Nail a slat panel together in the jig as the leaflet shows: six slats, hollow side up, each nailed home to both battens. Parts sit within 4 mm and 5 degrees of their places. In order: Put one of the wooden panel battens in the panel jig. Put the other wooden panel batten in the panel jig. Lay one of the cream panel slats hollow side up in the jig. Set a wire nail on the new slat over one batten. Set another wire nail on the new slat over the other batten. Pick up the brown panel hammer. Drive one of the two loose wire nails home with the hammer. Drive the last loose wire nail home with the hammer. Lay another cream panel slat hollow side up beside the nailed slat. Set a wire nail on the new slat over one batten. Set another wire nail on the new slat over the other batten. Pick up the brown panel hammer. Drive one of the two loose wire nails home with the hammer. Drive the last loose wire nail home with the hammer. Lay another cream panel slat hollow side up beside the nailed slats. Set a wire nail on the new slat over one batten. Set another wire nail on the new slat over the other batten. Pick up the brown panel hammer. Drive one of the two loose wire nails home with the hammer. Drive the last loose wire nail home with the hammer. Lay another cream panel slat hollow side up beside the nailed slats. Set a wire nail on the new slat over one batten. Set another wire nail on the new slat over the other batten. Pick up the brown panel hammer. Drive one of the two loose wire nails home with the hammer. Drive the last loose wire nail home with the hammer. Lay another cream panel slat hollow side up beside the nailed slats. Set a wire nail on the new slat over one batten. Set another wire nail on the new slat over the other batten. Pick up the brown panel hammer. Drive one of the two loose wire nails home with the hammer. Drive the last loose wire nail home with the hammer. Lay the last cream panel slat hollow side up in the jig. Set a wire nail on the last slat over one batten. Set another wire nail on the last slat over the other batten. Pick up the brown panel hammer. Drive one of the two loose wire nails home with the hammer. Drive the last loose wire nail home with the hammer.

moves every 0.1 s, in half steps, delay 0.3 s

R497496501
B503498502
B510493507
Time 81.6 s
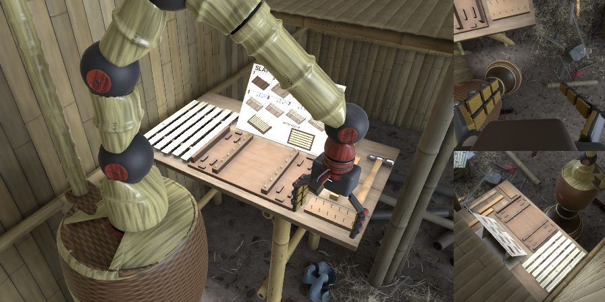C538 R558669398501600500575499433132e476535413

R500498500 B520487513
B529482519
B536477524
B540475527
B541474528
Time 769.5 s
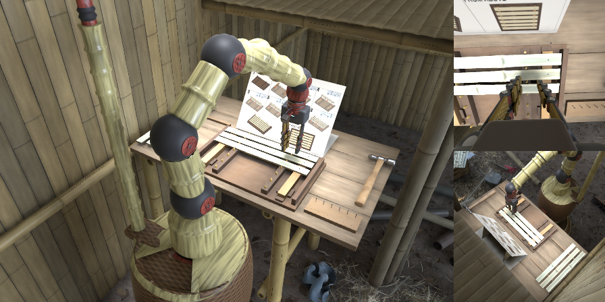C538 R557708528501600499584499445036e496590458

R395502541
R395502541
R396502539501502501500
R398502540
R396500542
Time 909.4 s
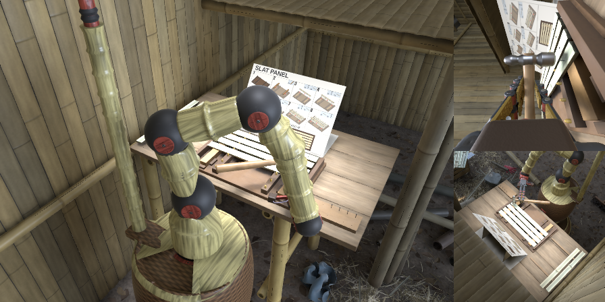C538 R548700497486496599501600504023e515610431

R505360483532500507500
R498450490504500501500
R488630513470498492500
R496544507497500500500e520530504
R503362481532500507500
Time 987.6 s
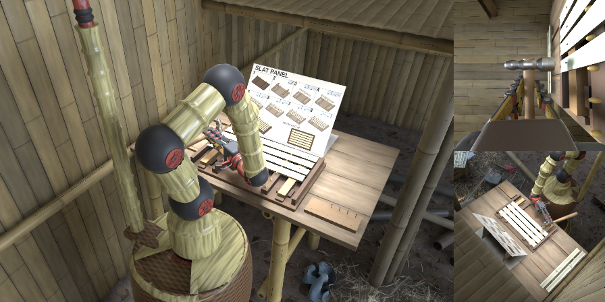C538 R481709539440500580503600502023e500611460

R501482496
R504496504503500503500
R501494499
hold
hold
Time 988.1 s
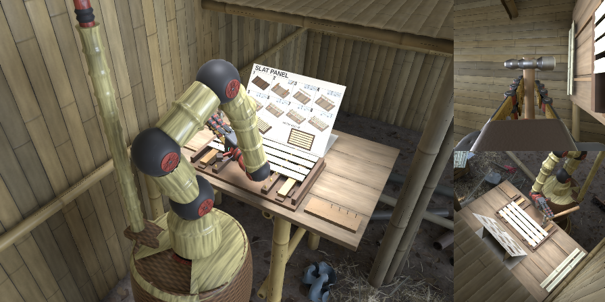C538 R483686537441481578491598517023e494604453

hold
hold
R494494500497500497500
R488514505490502494500
R481626518469502478500
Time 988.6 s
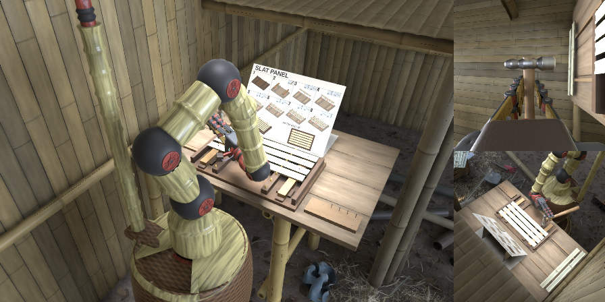C538 R484686537441481578491598517023e494604453

R484708524458502469500
R499552504490500494500
R512360481524500518500
R501454487502500504500
R486630507476500482500
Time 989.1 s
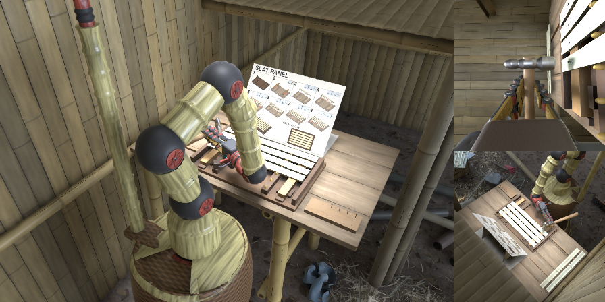C538 R480709541440503580504600500023e498609459

R498542506497500500500e515530519
R512362487525500520500
R503452487503500503500
R486628504475500480500
R496542504496500499500
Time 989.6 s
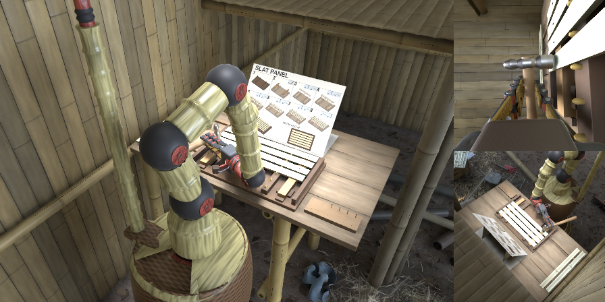C538 R480708541441500580502600502023e498610459

R512362487525500520500
R504452490503500503500
R486628504476498482500
R496542502497500500500
R512362487525500520500
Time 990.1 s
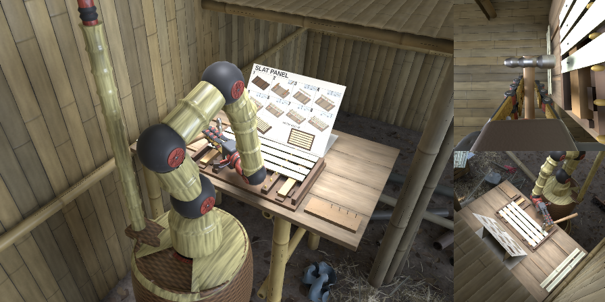C538 R481703540441498581500600503023e494604454

R504450490503500503500
R486628504476498479500
R496542502497500500500
R512362487527500521500e464464453
R504452490503500505500
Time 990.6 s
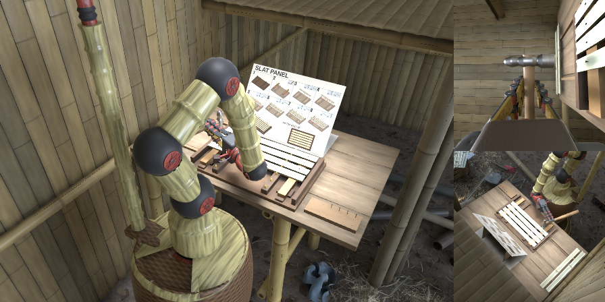C538 R481697539441497581501600504023e494603454

R486628504475498480500
R496542502496500499500
R512360487525500520500
R502454489504500504500
R486628504476498479500
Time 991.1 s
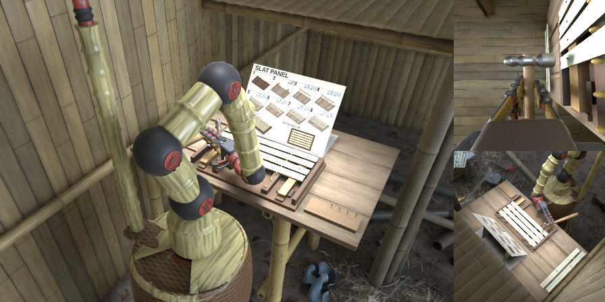C538 R479709539440504580504600499023e497609458

R496542502496500499500
R513360485525500520500
R503450487504500504500
R486628504476498479500
R496542504496500499500
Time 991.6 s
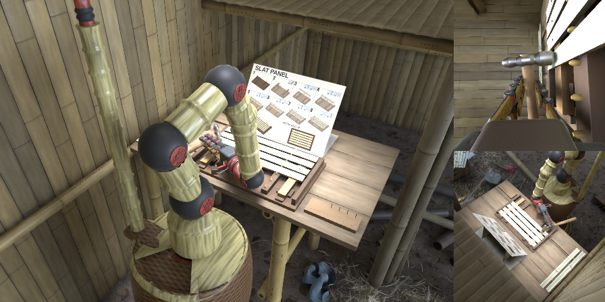C538 R479709540441501581503600501023e497609459

R513338485528500522500
R511318472528498522500e448440435
R500414479
R501484496
R504494504503500503500
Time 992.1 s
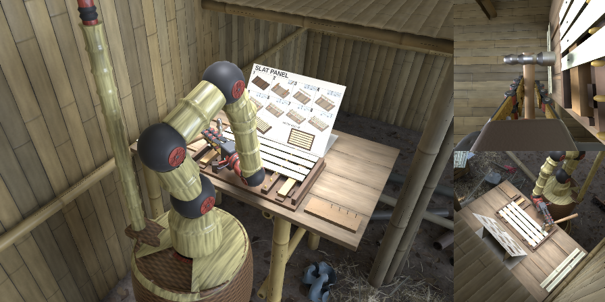C538 R480704539441497581499600504023e494604454

hold
hold
hold
R500494497501500499500
hold
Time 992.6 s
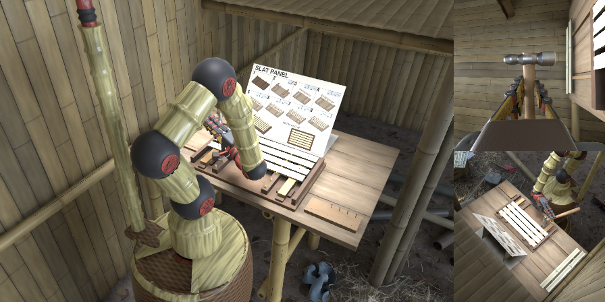C538 R480686537441484579492599514022e491602451

hold
R501496501
R499518507497500497500
R493632517475502480500
R489710522460502470500
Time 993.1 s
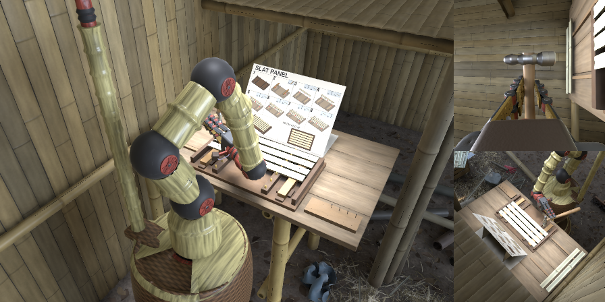C538 R480686537441485579493599514022e491602451

R497552503490502494500
R509358481524500518500
R501452487502500504500
R488630505476500479500
R498542506496500499500
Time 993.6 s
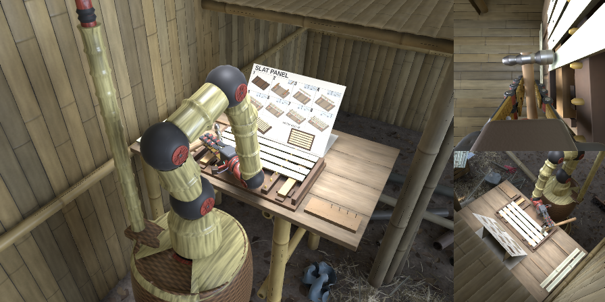C538 R479709540441500580503600502023e497610459

R512360487525500520500
R502450489506500505500
R486628504478500480500
R496542504496500499500e513530519
R512362487525500520500
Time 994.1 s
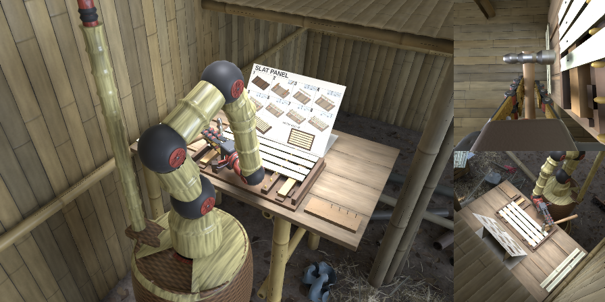C538 R479704540441498581501600503023e494604455

R502454486502498504500
R486630501475498480500
R496540504496500499500
R513338485530500524500
R511316472530498524500
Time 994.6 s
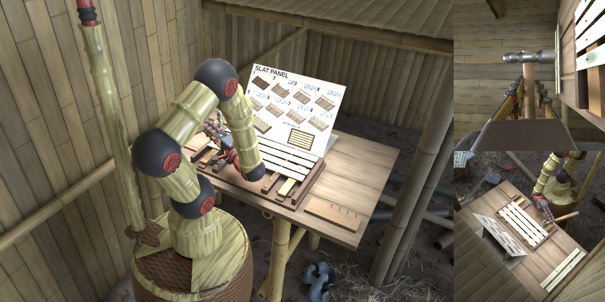C538 R480695539441493581498600507022e493604454

R500414479
R500482497
hold
R501494499501500501500
hold
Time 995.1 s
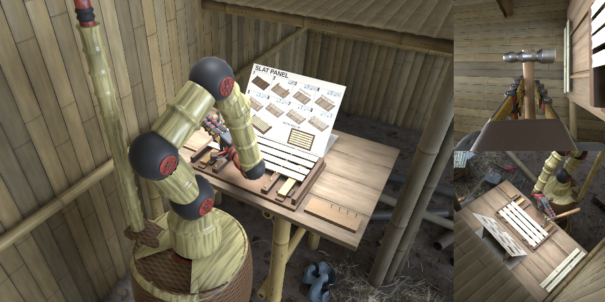C538 R479687536441486580494599513022e490601451

hold
hold
hold
R500496500501500499500
R497518503497500495500
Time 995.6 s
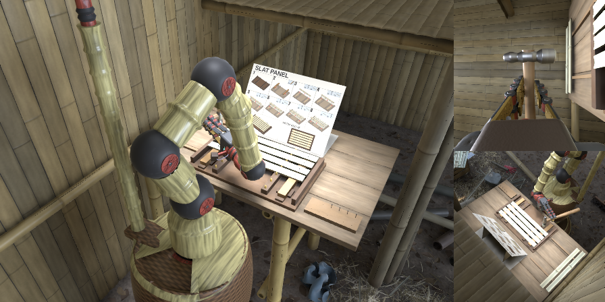C538 R479687537441485579493599514022e491602451

R491630516476500479500
R489708522460502470500
R499552504491502495500
R509358481524502518500
R502450489500500503500
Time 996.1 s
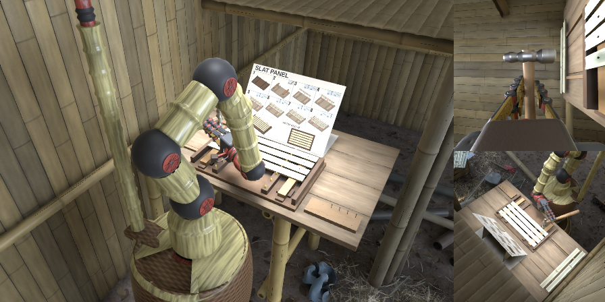C538 R478697539440494580500600507022e494604455

R488628505476498479500
R499542504499500499500e514532520
R512362487527500521500
R502452489502500507500
R486628504475500480500
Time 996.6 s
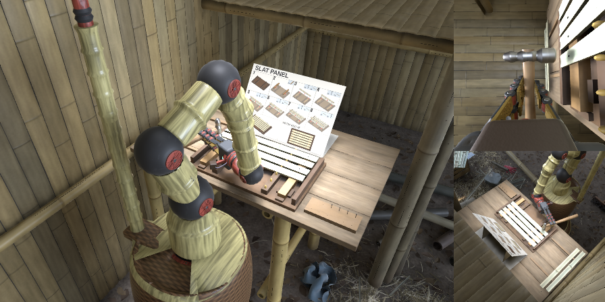C538 R477710539440505580506600499022e497608459

R497540503496500499500
R512360487525500520500
R502452489504500504500
R486628504478500480500
R497542503496500499500
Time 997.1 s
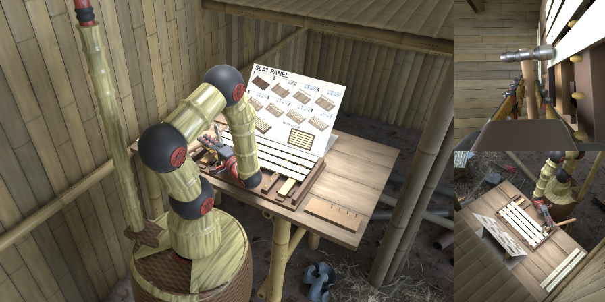C538 R477710540440502580504600500023e496609459

R512362487525500520500
R502452489504500504500
R486630504478500480500
R497542503496500499500
R510362485525500520500
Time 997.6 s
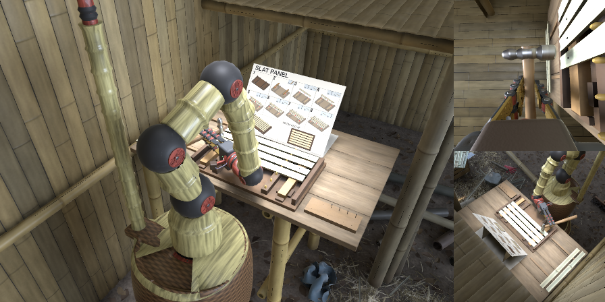C538 R478704540441499581501600502022e493604455

R502452489503500505500
R486628504476498482500
R497542503496498499500e512528516
R512362487527500518500
R501452487503500503500
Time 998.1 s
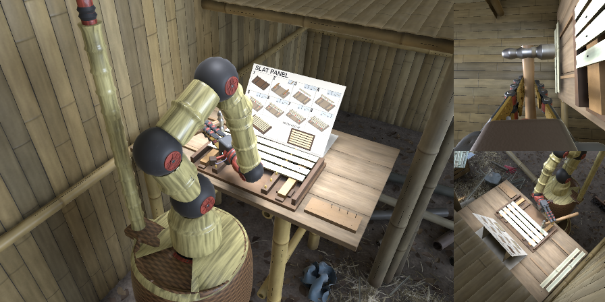C538 R477699538441498581502600504022e493603454

R486630504475500480500
R496542504496500499500
R512362487525500520500
R502452489503500505500
R486630504476498482500
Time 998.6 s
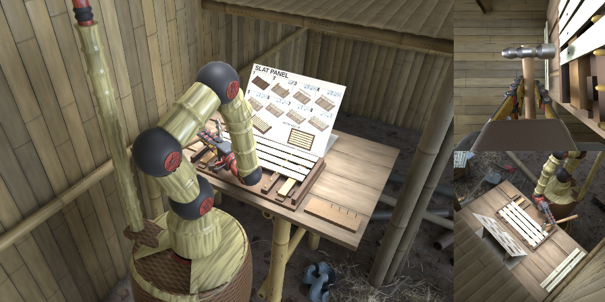C538 R476710538440504580506600499022e496609458

R496542504496500499500
R513340485530500521500
R511318472530498521500e451444435
R499414480518496510500
R500484497
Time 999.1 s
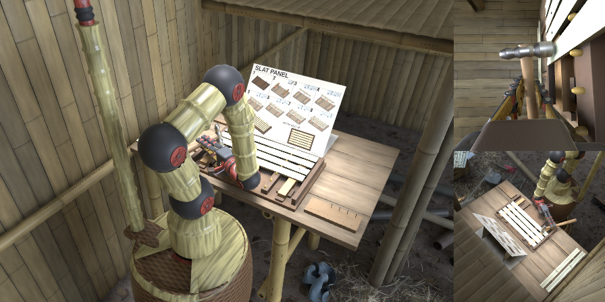C538 R476710539441501581504600501023e496609459

hold
R501498499501500499500
hold
R500494494
hold
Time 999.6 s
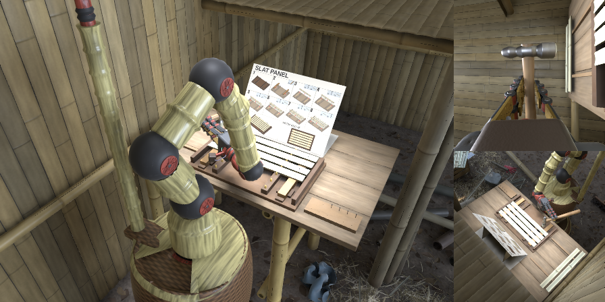C538 R477687536441485579493599513022e490602451

hold
hold
R519494493500500497500
R543494487497500497500
R573492481494500495500
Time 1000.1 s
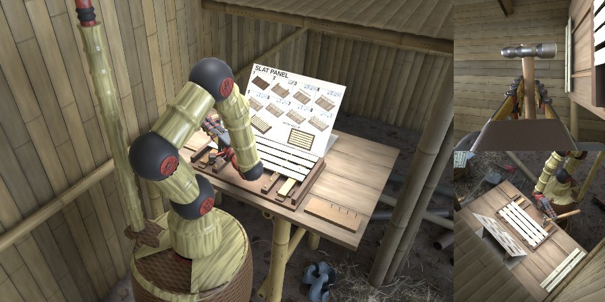C538 R477687536441485579494599513022e490602451

R593492476493500493500
R606490474491500492500
R606492474490500494500
R606490474490502494500
R606492474490502494500
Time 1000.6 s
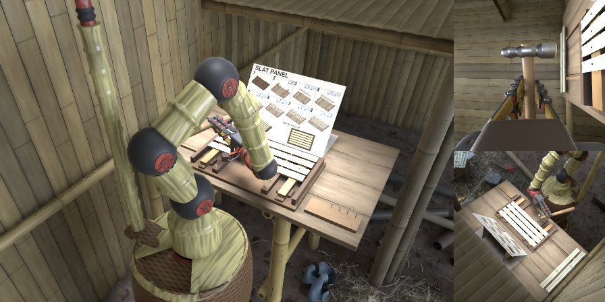C538 R491687533440491580497600509022e494600448

R608492475491500492500
R608494475490500491500
R609498476487500488500
R609500476485500487500
R608502478481498483500
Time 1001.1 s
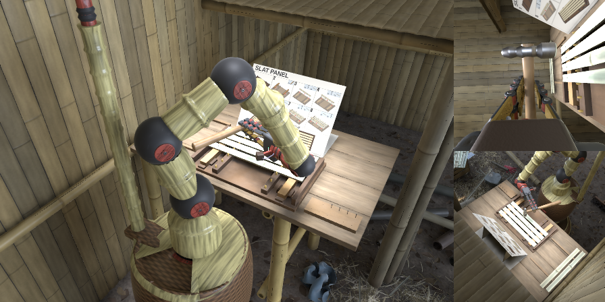C538 R519686526440503580502600498022e504600446

R606506479478496480500
R606506479477496477500
R606508479477496477500
R606508479477496477500
R606510479477496477500
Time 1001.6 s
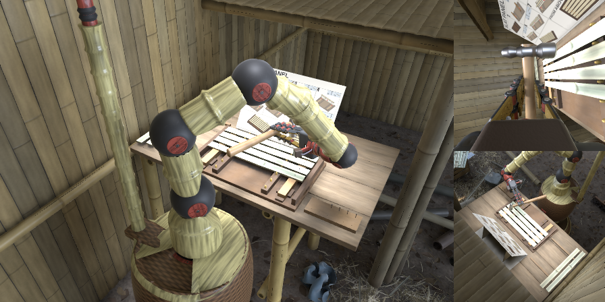C538 R548687520439523576514597482022e516601445

R608510481477496477500
R608508481477496477500
R606508479479496476500
R606508479479496476500
R607510482476496476500
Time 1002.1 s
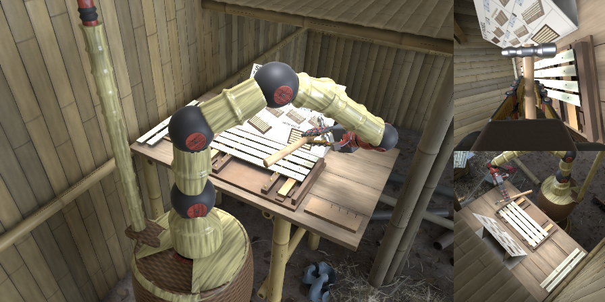C538 R577691514442549565533587463022e529604447

R607514488476496476500
R597520495477496475500
R588524500477494472500e543540530
R574524507478492470500e532536533
R562524512480490469500
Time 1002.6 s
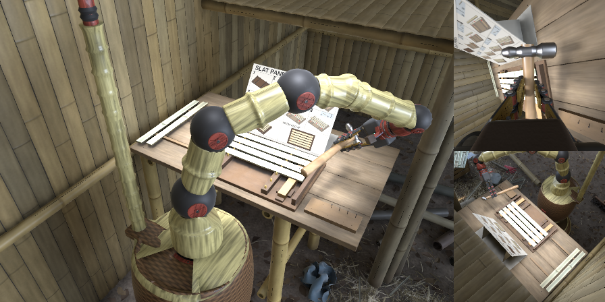C538 R605695510451572549550569448022e543610451

R555526516480488469500
R554528518478488467500
R554532521477488469500
R554532524478488470500
R551534524480488469500
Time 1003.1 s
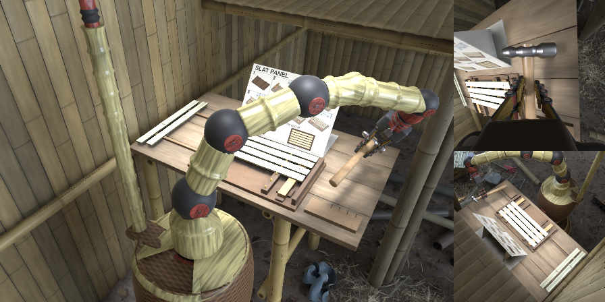C538 R625703511467590529568544441022e549617458

R550536522480490469500
R544542520483490471500
R536550516486492477500
R520556510492494485500
R506556505498498493500
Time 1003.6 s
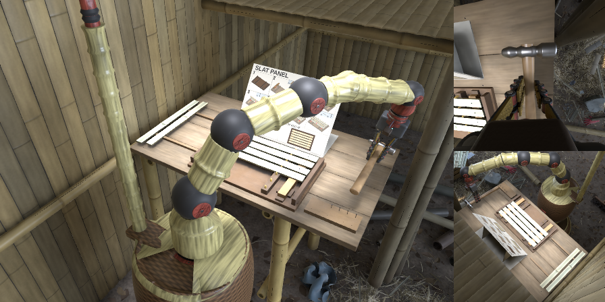C538 R638713517487599509581516443022e552624469

R500542500
R499524499
R499506501
hold
hold
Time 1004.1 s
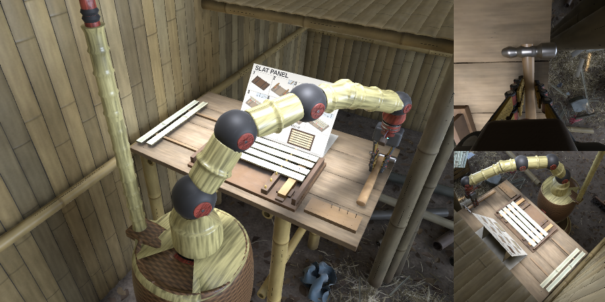C538 R644730519499600500584501446022e554631473

hold
R497498500500500500520
hold
hold
hold
R497498497
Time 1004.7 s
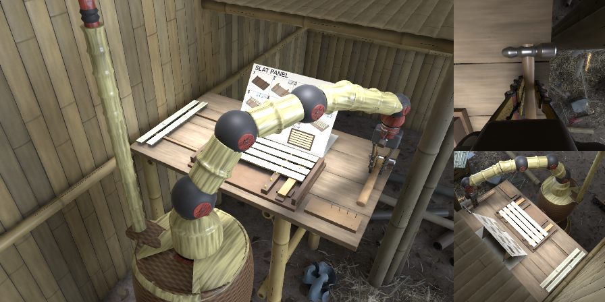C538 R644731520500600499584500446022e554632474

hold
hold
hold
hold
hold
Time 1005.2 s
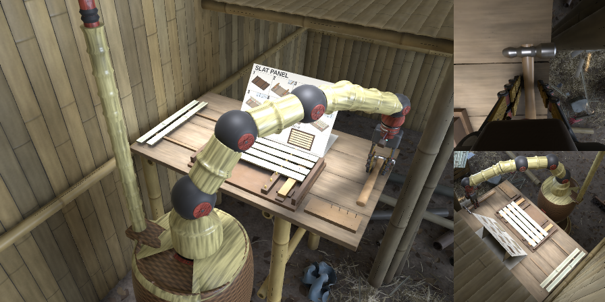C538 R644731520500600500584500446042e554632474

R496478499
R494454498500500500493
R483424498501500499495
R463412497
R432426493500500500504
R403456489
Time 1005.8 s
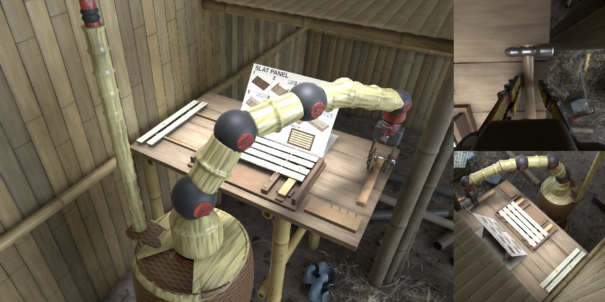C538 R644725519500600500584500446042e553630473

R389474490
R388476491
R389480493
R386482496
R387484501500502503500
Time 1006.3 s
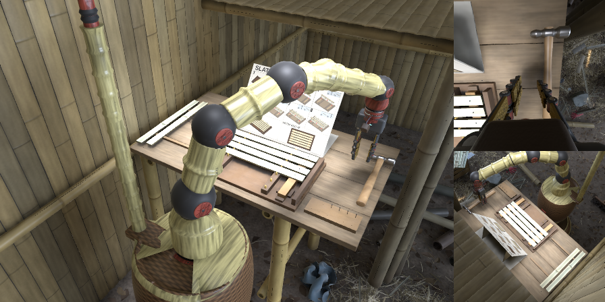C538 R623712517501600500584499446036e537612468

R387484510
R388488516
R388492521
R390494525
R391496532499500501500
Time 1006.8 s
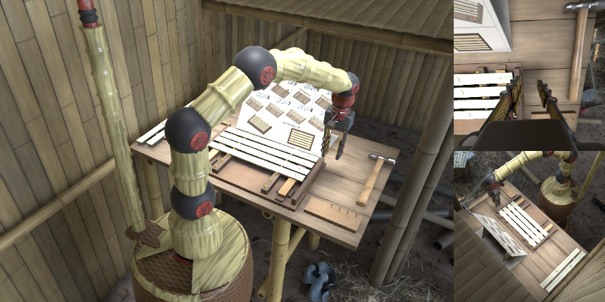C538 R594708518501600501584500445036e516599462

R395498538
R395500541
R395502541
R396502542
R396500542500500503500
